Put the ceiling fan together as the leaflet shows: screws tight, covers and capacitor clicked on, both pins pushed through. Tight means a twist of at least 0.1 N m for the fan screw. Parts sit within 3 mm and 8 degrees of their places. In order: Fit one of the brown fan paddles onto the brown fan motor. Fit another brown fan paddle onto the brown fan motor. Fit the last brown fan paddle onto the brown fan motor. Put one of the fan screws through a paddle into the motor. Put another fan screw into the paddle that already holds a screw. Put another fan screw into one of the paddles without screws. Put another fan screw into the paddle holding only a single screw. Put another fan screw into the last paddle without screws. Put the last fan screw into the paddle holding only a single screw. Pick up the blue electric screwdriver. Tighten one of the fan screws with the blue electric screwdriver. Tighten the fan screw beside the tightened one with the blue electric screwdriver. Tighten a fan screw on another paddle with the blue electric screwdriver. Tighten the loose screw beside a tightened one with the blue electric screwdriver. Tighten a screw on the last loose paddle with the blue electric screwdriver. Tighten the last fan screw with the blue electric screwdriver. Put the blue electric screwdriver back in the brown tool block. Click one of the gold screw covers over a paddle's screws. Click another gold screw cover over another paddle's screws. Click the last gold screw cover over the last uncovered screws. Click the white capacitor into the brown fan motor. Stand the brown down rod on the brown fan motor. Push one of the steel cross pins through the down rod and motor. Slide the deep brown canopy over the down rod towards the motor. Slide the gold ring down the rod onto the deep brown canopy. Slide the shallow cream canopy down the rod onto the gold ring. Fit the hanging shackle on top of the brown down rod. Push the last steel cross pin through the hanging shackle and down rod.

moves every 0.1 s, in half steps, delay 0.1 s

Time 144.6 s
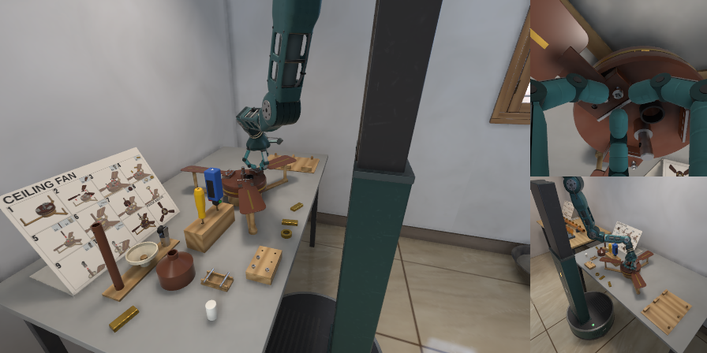C524 R494594493501600500451500413022t500481637i517510637m483510637e513524419

R484402502502500499500
R466406485501498502500
R446422468499494506500
R427442449499490508500
R419460435500488510500
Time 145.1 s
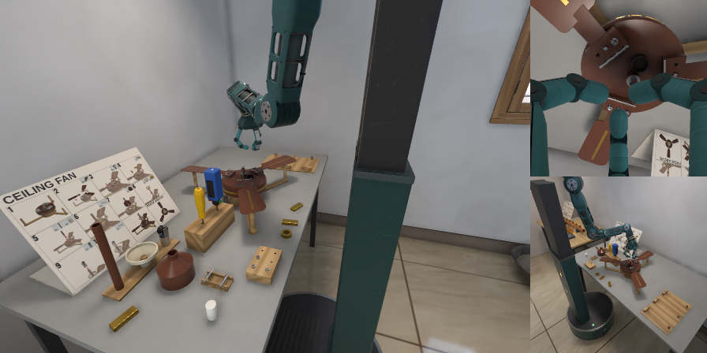C524 R483573487498600502454500411022t500481637i517510637m483510637e512525416

R417474425498488511500
R420482420497488510500
R423488413496488511500
R425490409497488512500
R432492409497488512500
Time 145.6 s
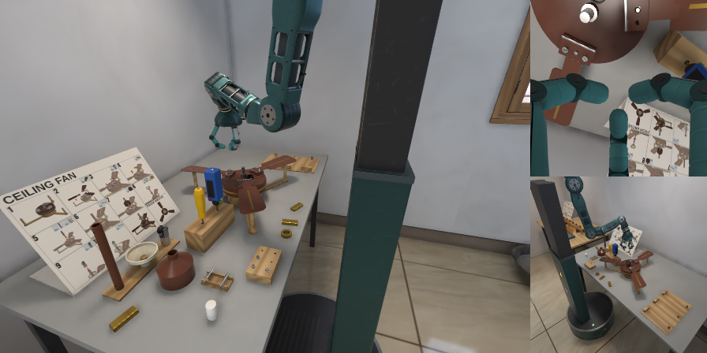C524 R462568466488599500464496407022t500481637i517510637m483510637e512526409

R440496405496486511500
R448498399494486509500
R453502393494486509500
R460504393494488509500
R466508393493488510500
